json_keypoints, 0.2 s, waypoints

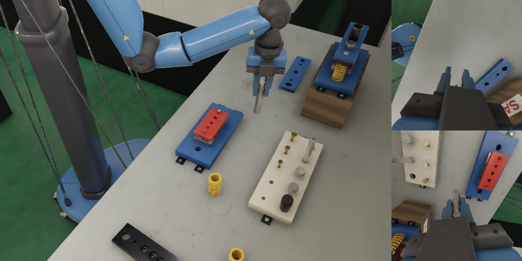R 500 -198 165, 0 0 -100, -100 10 0, 20. L 566 153 82, 0 1 -100, 100 -10 0, 29. Base. Camera 312 -934 789, 1 69 -73, 100 -1 0
{"right": {"points": [499.6, -197.3, 285.4, 519.5, -199.5, 165.4, 480.0, -195.7, 165.4]}, "left": {"points": [566.9, 152.8, 201.8, 590.9, 151.1, 81.7, 542.1, 155.8, 81.9]}, "base": [0.0, 0.0, 0.000]}

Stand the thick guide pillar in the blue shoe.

{"right": {"points": [452.6, -171.1, 278.1, 467.2, -172.6, 158.0, 437.5, -169.7, 158.1]}, "left": {"points": [566.4, 153.0, 202.0, 590.6, 151.3, 81.9, 541.8, 156.0, 82.0]}}
